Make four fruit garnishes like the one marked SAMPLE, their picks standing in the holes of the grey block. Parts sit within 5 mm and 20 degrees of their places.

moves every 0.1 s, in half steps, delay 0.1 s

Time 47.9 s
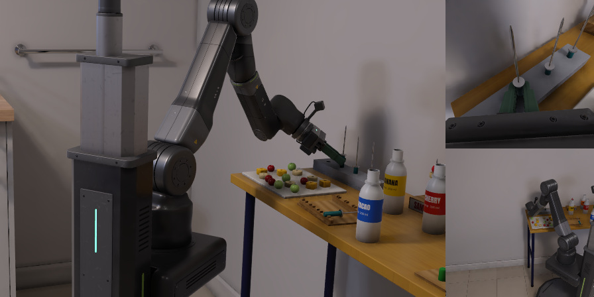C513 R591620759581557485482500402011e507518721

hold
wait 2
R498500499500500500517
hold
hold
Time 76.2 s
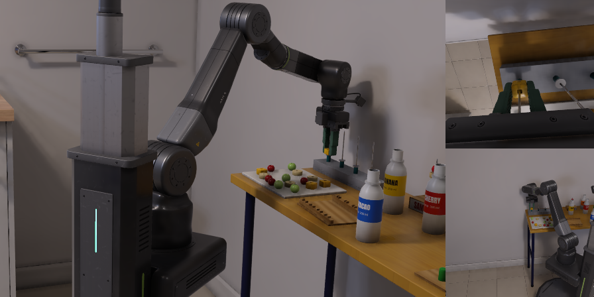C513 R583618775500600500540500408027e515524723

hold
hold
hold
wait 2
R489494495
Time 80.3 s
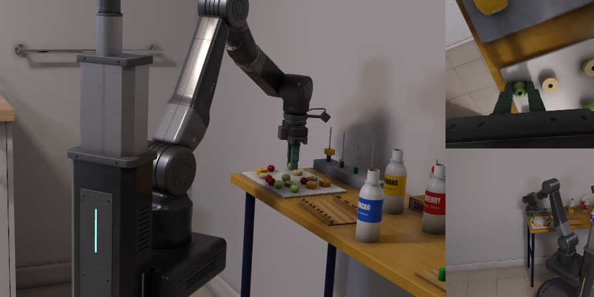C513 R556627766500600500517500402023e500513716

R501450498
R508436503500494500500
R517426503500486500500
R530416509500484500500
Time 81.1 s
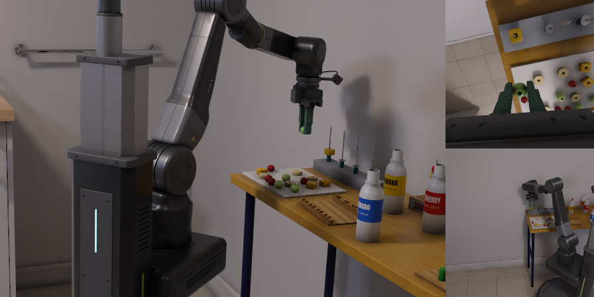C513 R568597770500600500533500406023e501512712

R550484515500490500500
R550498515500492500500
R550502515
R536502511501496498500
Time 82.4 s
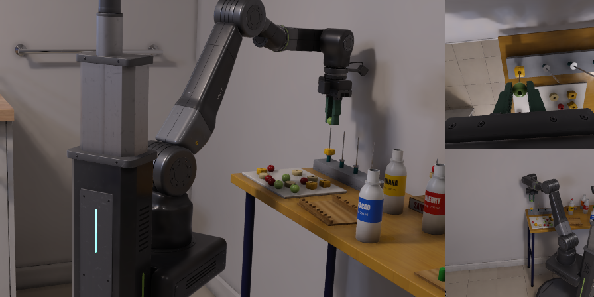C513 R583596775500600500540500408023e511519719

R498504499
R498506499
R498508499
R498512499
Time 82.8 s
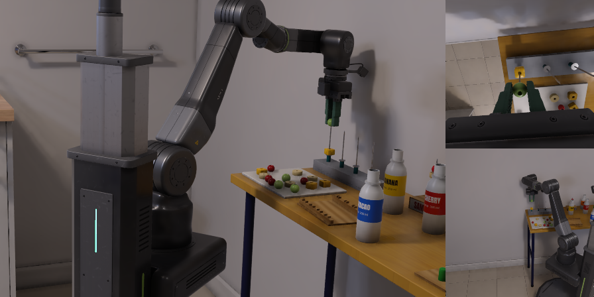C513 R583597775500600500540500408023e511519719

R498514499
R498520499
R498526499
R497530501
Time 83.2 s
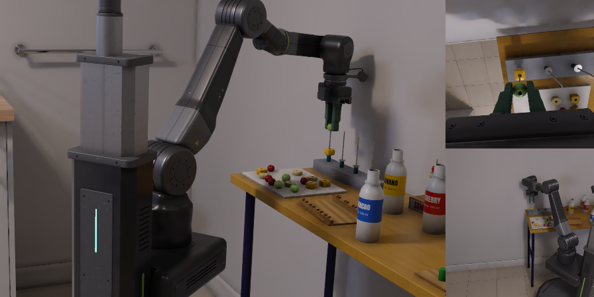C513 R583603775500600500540500408023e512520720

R497528501
R498530499
R498530499
R497530498
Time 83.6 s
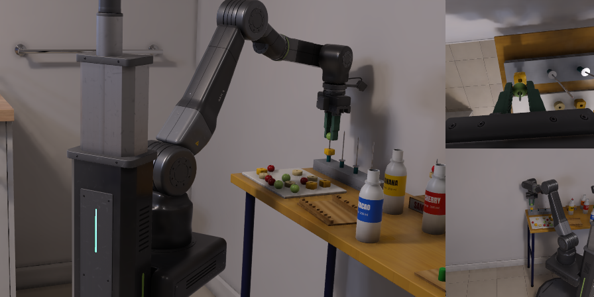C513 R583609775500600500540500408023e513521721

R497528498
R498520499
R498510499
R498504499
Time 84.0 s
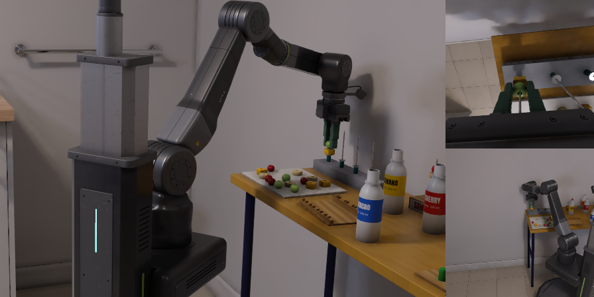C513 R583614775500600500540500408023e514522722

hold
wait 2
R498500499500500500514
R498500499500500500510
hold
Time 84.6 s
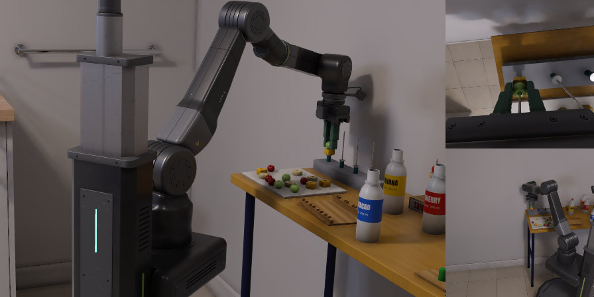C513 R583614775500600500540500408023e514523722

hold
hold
hold
hold
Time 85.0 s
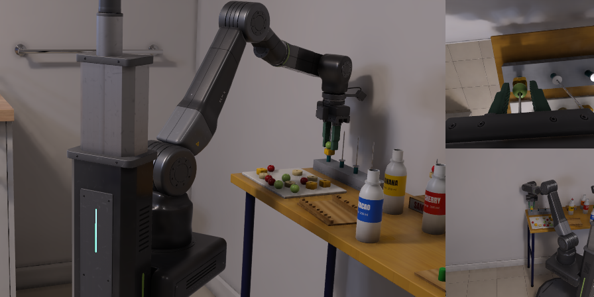C513 R583614775500600500540500408033e514523722

hold
R485496493
R473494487
R458490480500498500500
R448494474500494500504
R438496468500482500500
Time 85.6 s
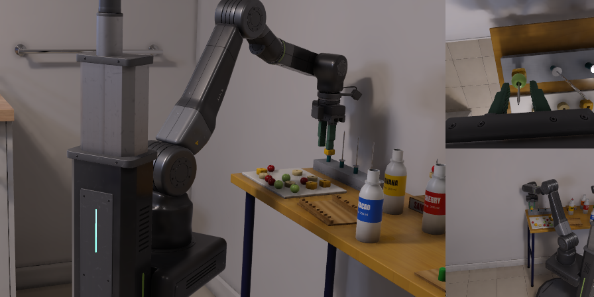C513 R575613771500600500542500409033e509518718

R434500463500472500500
R431502456500466500500
R431502449500464500500
R430504446500466500500
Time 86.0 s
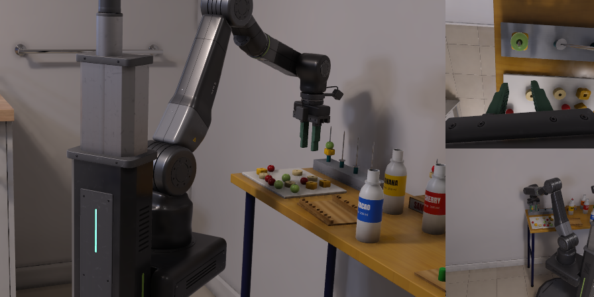C513 R563613764500600500559500419037e499510710

R430506446500466500500
R433508448499466502500
R435510449499466502504
R438510451500466500500
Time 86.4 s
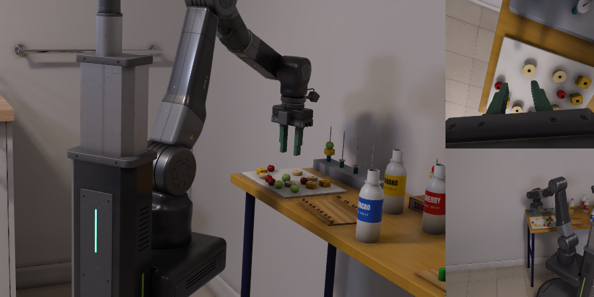C513 R549615753500600500578500437037e490505701

R443510455500466500500
R453514463498468499500
R460520470498474499500
R469528478500480500500
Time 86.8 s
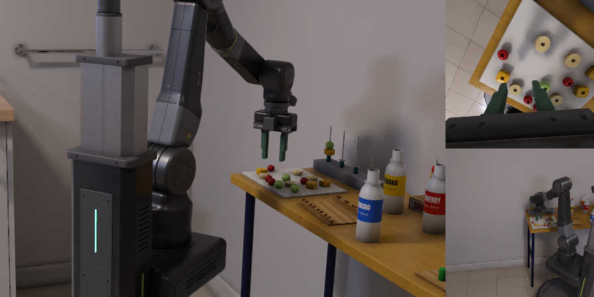C513 R538618744501600500590499457041e484502694

R477536483499486502500
R489540491499492502500
R495536497500496500503
R498526499
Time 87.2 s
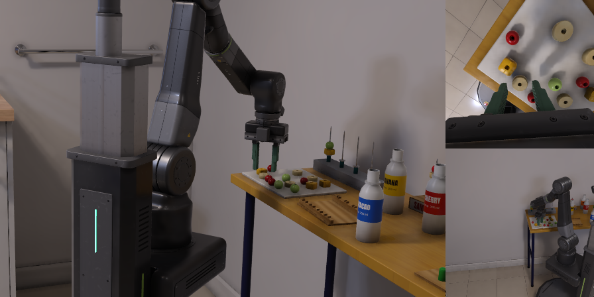C513 R534626741500600500594500466041e485503697

R498516499
R501508498500502500495
hold
R500500500
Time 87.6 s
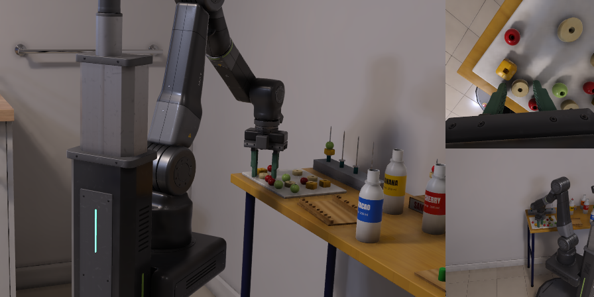C513 R534629741500600500594500465044e486504699

R500500500500500500506
hold
R498498499
hold
hold
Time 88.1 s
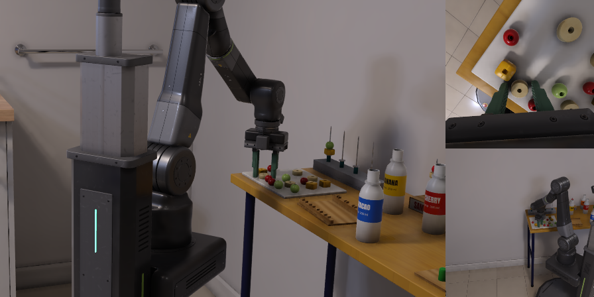C513 R534629741500600500594500465039e486504699

hold
R500500500500500500494
hold
hold
hold
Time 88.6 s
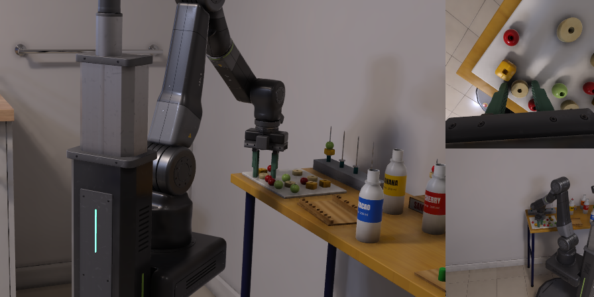C513 R534629741500600499594500465033e486504699

R498498499500500500494
hold
R498500499500500500494
hold
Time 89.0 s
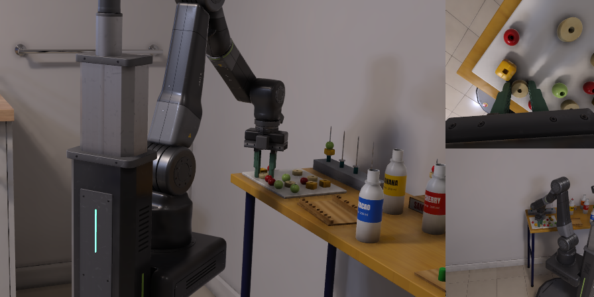C513 R534629741500600499594500465029e486504699

R500500500500500500494
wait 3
R498486499
R498472499
R499460497
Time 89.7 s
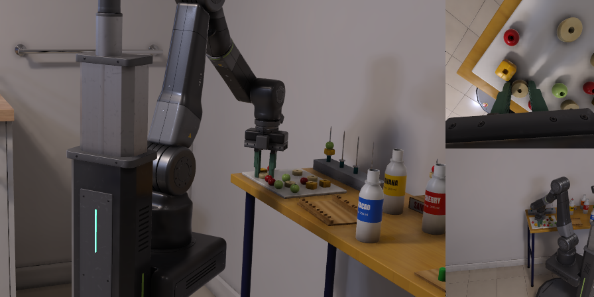C513 R534627741500600499594500465028e485503697

R503454499500504500500
R510448506500516500500
R523446517500526500500
R539446527500532500500
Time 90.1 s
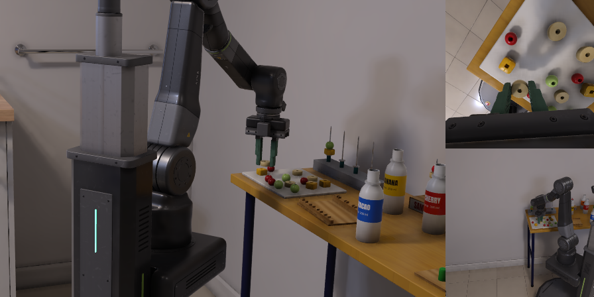C513 R535617742500600500591500458028e483502692

R554446539500534500500
R565446546500532500500
R574446552500532500500
R581450556501532498500
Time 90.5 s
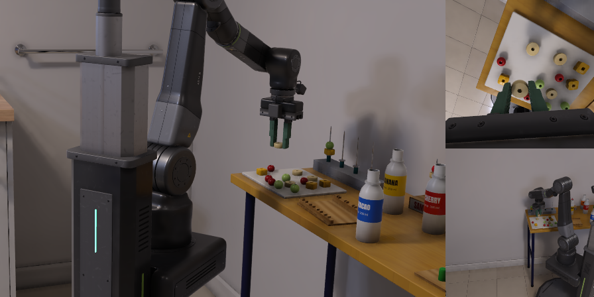C513 R548606751500600500578500438028e488504698

R582456557501532498500
R581464556500534500500
R576472553500532500500
R567482547501528498500
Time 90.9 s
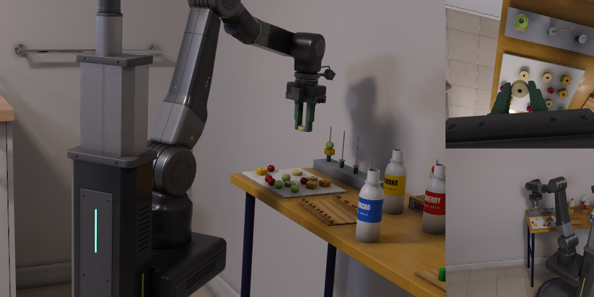C513 R565597763499600499561500421028e499510708

R560490540501526498500
R553498536501522498500
R546502532501518498500
R533502523500512500500
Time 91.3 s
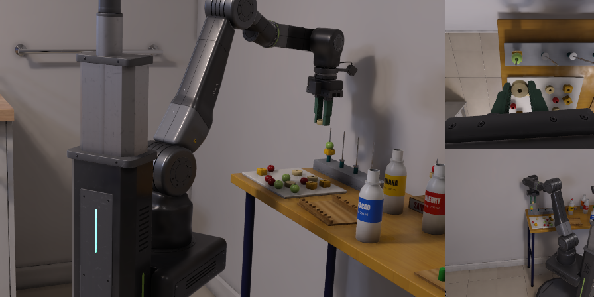C513 R578596772500600500546500411028e508517717

R519500512500506500500
R510500506501504498500
R505498503
R503498502
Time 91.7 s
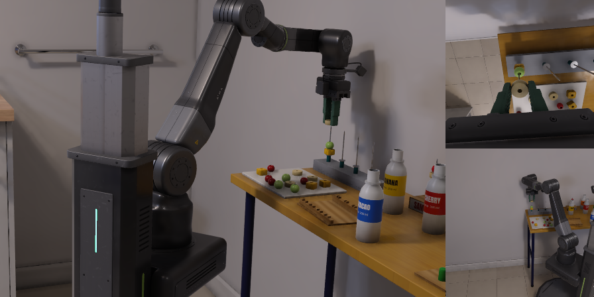C513 R582596775500600500541500409028e511519719

hold
hold
hold
R498502499
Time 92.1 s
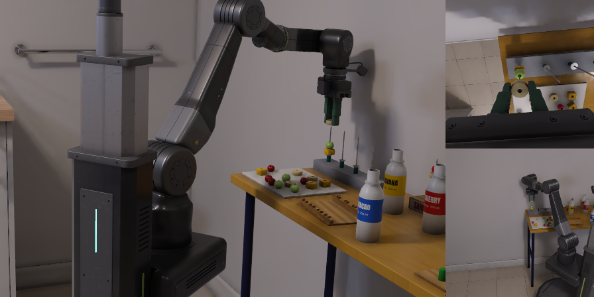C513 R583596775500600500541500409028e511519719

R498504499
R498506499
R498508499500502500500
R498512499
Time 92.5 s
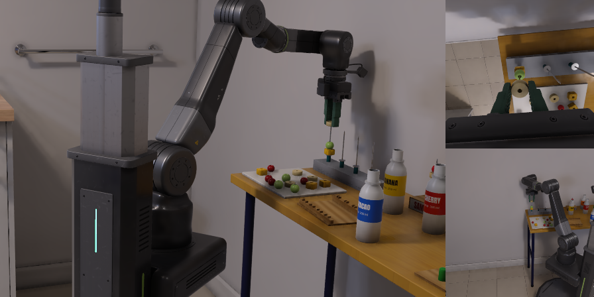C513 R583598775500600500540500408028e511519719

R498514499
R498518499
R498522499
R498524499
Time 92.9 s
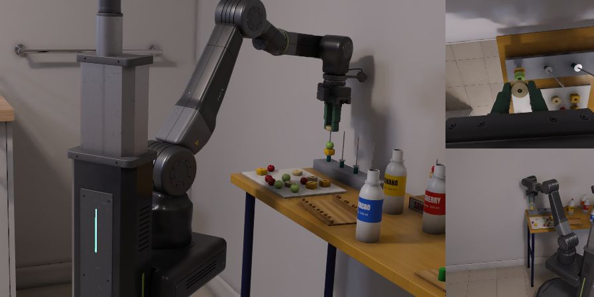C513 R583602775500600500540500408028e512520720

R498524499
R498524499
R498522499
R498516499
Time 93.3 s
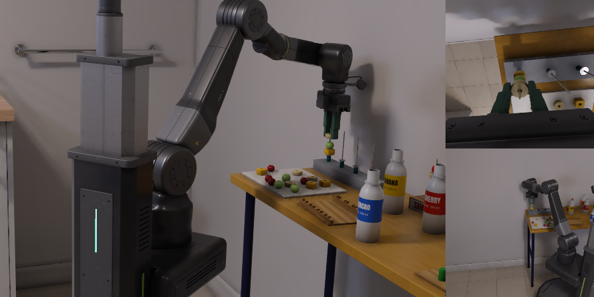C513 R583607775500600500540500408028e513521721

R497510498
hold
R498502499
hold
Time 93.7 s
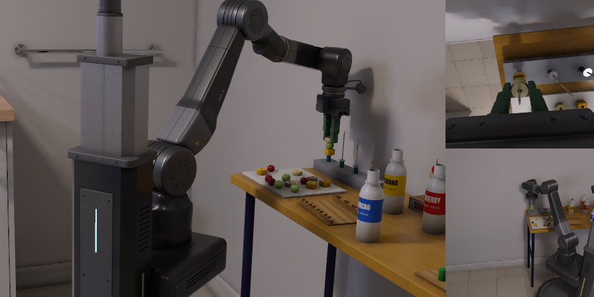C513 R583609775500600500540500408028e513521721

hold
hold
R498498499500500500515
R498498499500500500511
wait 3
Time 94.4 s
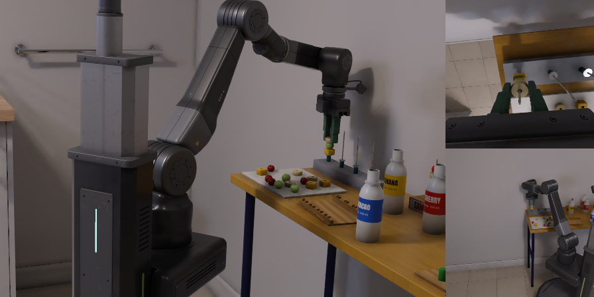C513 R583609775500600500540500408039e513521721

hold
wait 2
R487496494
R474494488
R460492482
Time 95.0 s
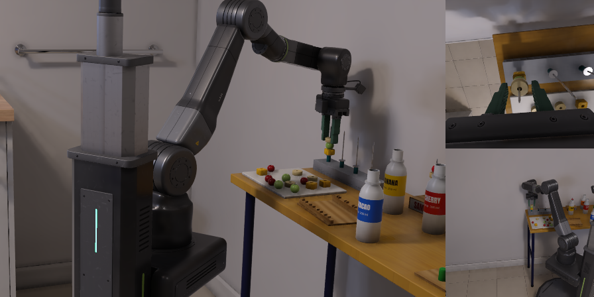C513 R581609774500600500540500408039e511520720

R448494477500500500497
R433502472500498500507
R421510471500498500504
R411518469
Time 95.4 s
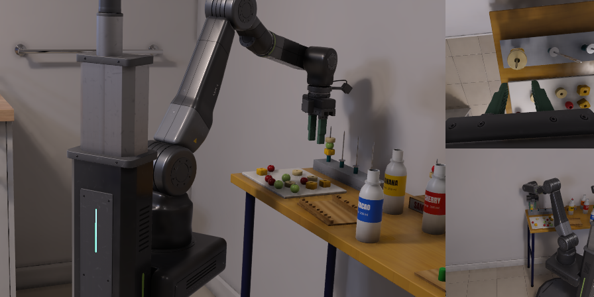C513 R568609769501600500541500409038e502513714

R405524471500498500504
R407530472
R413532476
R430532479
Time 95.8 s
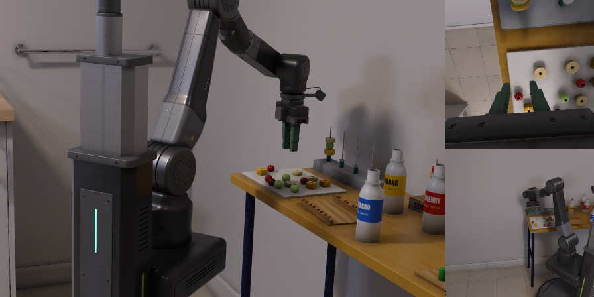C513 R548616763501600500542500409032e492508708

R447530483
R465532487499500502503
R478532493
R490534496
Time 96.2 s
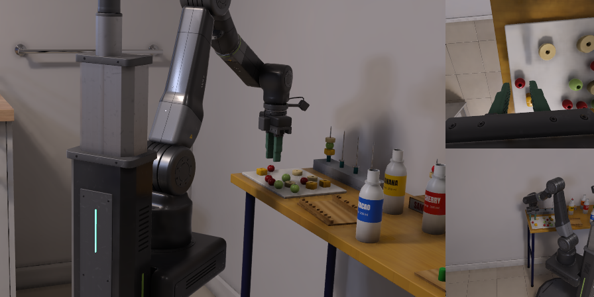C513 R540623760500600499542499409032e490507708

R498532496
R499524497502500501495
R498514499
R498506499
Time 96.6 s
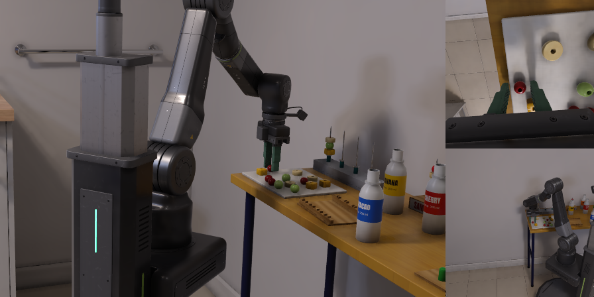C513 R540628760500600500542500409033e491508710

R498504499500500500505
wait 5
R499498497
R499498497500500500494
hold
hold
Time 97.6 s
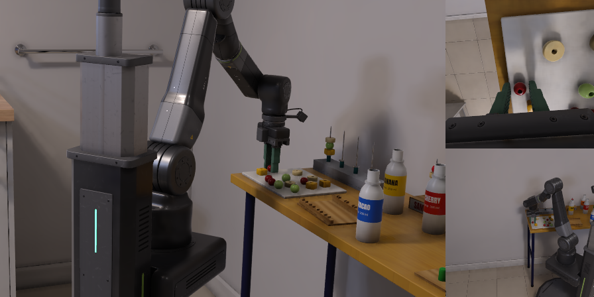C513 R540629760500600500542500409030e492509711

hold
R501500498500500500494
R501500498500500500494
R498498499501500498494
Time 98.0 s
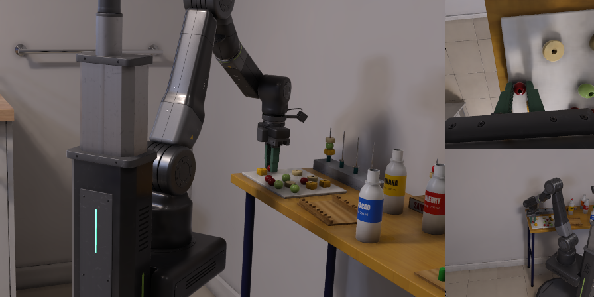C513 R540629760500600500542500409021e492509711

R498498499
hold
R499500497500500500494
hold
R498498499
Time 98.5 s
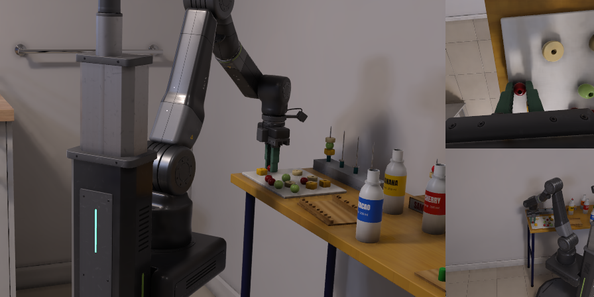C513 R540629760500600500542500409020e492508710

hold
R500496500
R498488499
R499476497
R499462497
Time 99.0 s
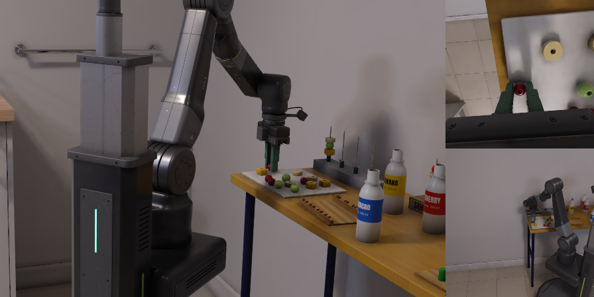C513 R540625760500600500542500409020e491508709

R500452500
R510444504
R523438508
R545434514
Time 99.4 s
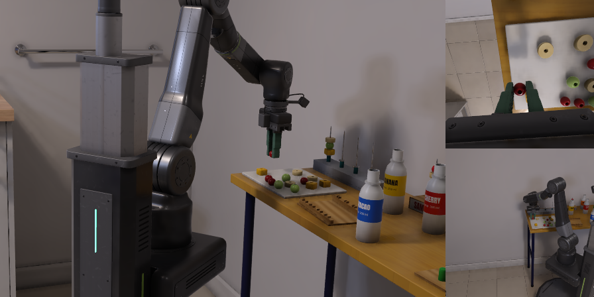C513 R544613761500600500542500409020e489506705

R562432522
R574434525
R582438528500502500500
R582446528
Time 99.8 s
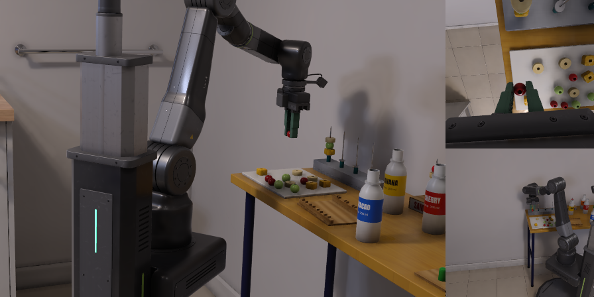C513 R560600767500600500541500409020e495508707

R578458526
R570476523
R563488521
R556498519
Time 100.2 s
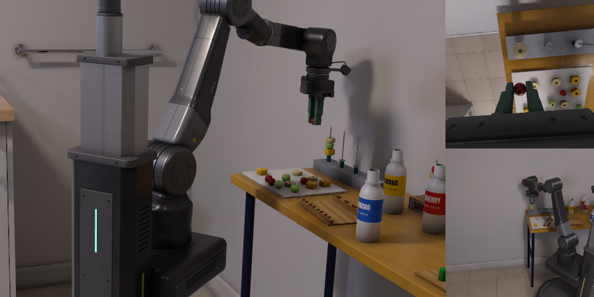C513 R573595772500600500541500409020e504514714

R551500516
R536502511
R521500508
R510500504500502500500
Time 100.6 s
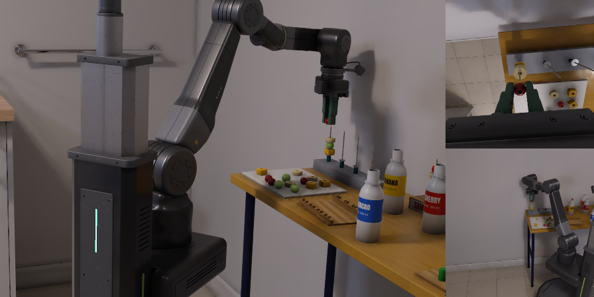C513 R582596775500600500541500409020e510518718

R506500502
R504500500
hold
hold
